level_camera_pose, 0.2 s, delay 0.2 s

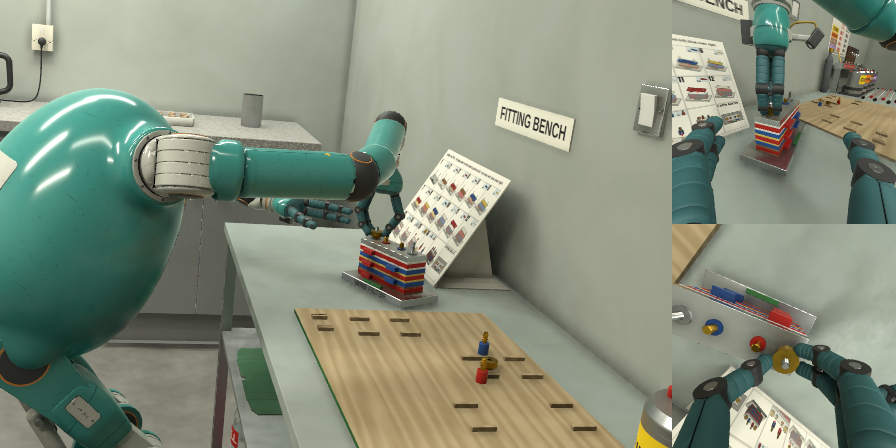R 145 455 1837, 0 100 0, -89 0 46, 22, tips 0 -20 145, 12 19 146, -12 19 147. L 32 454 1877, 84 9 -53, -54 0 -84, 126, tips 0 75 145, 12 -74 147, -12 -74 147. Base. Camera 583, 3 24 97, 99 -11 0
R536614709500600500411500546022t500500500i500500500m500500500 L508613719584509447446500416126t500500500i500500500m500500500 B500500500

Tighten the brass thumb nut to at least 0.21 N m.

R536614709500600500411500546028t500497500i500503500m500503500
